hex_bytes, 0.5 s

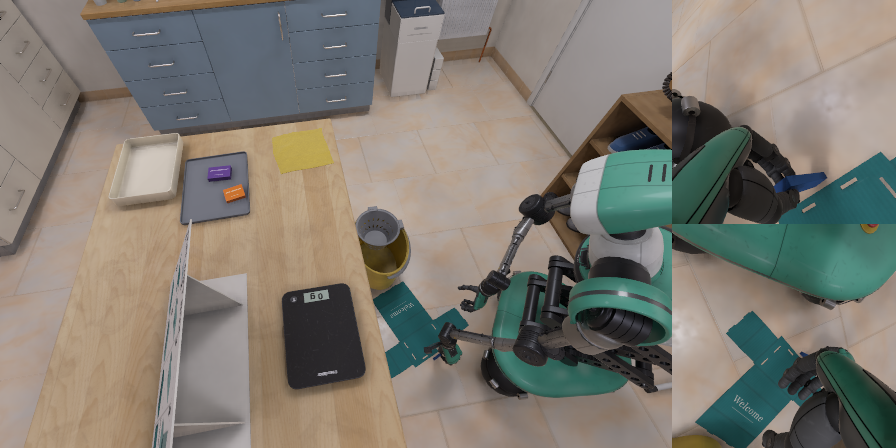R 516 1334 511, -55 72 43, 38 67 -64, 50, tips 15 14 124, 21 79 126, 4 79 126, -12 80 122, -27 82 110. L 444 1544 316, -6 96 29, -51 -28 82, 9, tips 15 -32 125, 21 -56 126, 4 -56 125, -12 -50 122, -27 -52 109. Base. Camera 1657, -2 83 55, 100 2 0

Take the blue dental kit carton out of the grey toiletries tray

8008008008008008007988008008008008008008008008008008008008008008008088638225E68087FEFFF7F67FD7FE800800800800800800800800800800800800800800800
